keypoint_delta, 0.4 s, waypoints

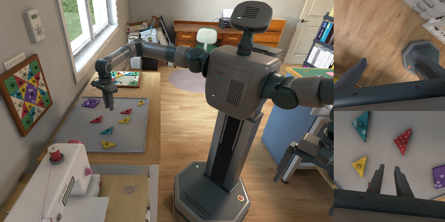R -314 676 1015, 0 100 1, -81 0 59, 28. L 396 476 331, 0 100 0, -70 0 71, 128. Base. Camera 1594, 3 56 83, 100 -5 0

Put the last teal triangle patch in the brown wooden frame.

R519520378504500505496500492 L500500499500500501500501501 B500500500
